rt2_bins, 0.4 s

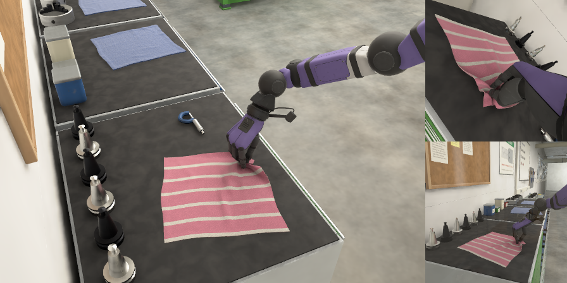R 419 -370 969, 0 0 -100, 94 35 0, 0, tips 19 47 121, 24 59 122, 4 48 123, -13 49 120, -27 51 106. Base. Camera 809 362 1738, -28 -71 -64, -92 38 -1

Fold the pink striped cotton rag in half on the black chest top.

0 142 124 157 129 128 104 254 128 128 128 128 128 128 128 128 128 128 128 128 128 128 128 128 128 128
